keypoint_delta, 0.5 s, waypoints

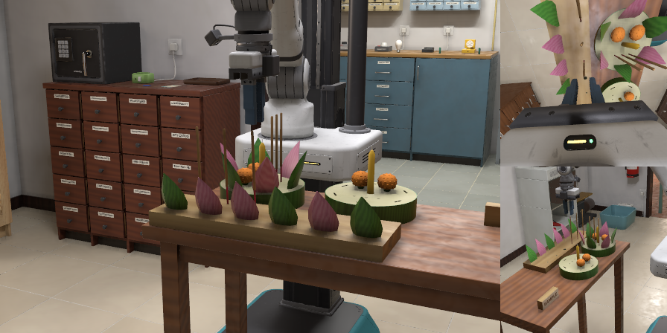R 7 183 1165, 1 100 0, 43 -1 90, 22. Base. Camera 388, 0 23 97, 100 1 0

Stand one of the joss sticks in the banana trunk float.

R498575505502501499503501499
